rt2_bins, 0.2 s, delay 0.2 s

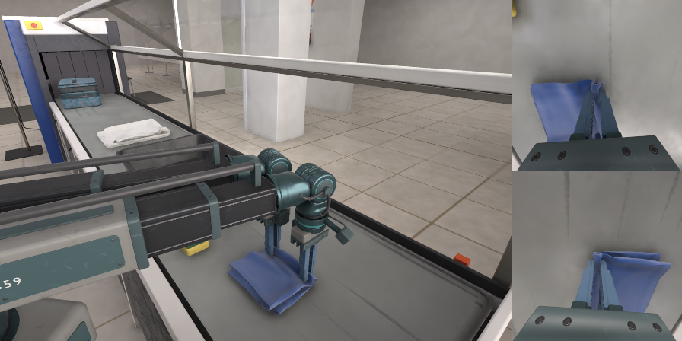R 381 -656 25, 0 0 -100, -72 69 0, 10. L 456 -571 25, 0 -1 -100, 73 -68 1, 10. Camera -139 -611 529, 90 13 -42, 13 -99 -1

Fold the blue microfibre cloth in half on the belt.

0 128 128 146 128 128 128 232 128 128 145 128 128 128 233
